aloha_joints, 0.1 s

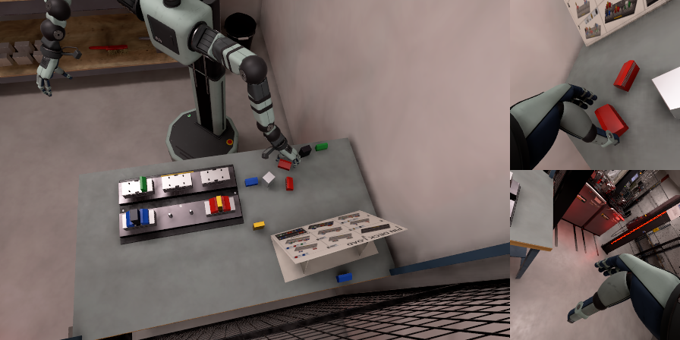R joints 152 19 32 108 38 -10 -9, 540 -158 1178, 0 0 -100, 100 0 0, 81, tips 13 -10 103, 18 89 104, 3 90 105, -11 90 102. L joints 147 53 -54 103 19 12 38, 167 681 929, 1 0 -100, 29 -96 0, 70, tips 13 2 105, 18 -81 106, 4 -81 106, -11 -81 102. Torso joints 819. Base. Camera 788 820 2129, -38 -17 -91, -56 82 8
[2.560, 0.929, -0.936, 1.793, 0.335, 0.218, 0.657, 0.87, 0.013, 0.002, 0.105, 0.018, -0.081, 0.106, 0.004, -0.081, 0.106, -0.011, -0.081, 0.102, 2.660, 0.336, 0.564, 1.889, 0.658, -0.170, -0.158, 1.00, 0.013, -0.010, 0.103, 0.018, 0.089, 0.104, 0.003, 0.090, 0.105, -0.011, 0.090, 0.102, 0.819, 0.000, 0.000, 0.000]

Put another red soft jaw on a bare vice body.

[2.554, 0.936, -0.928, 1.788, 0.338, 0.218, 0.657, 0.87, 0.013, 0.002, 0.105, 0.017, -0.081, 0.106, 0.004, -0.081, 0.106, -0.011, -0.081, 0.102, 2.660, 0.336, 0.564, 1.891, 0.658, -0.169, -0.158, 1.00, 0.013, -0.010, 0.103, 0.018, 0.089, 0.104, 0.003, 0.090, 0.105, -0.011, 0.090, 0.102, 0.819, 0.000, 0.000, -0.001]
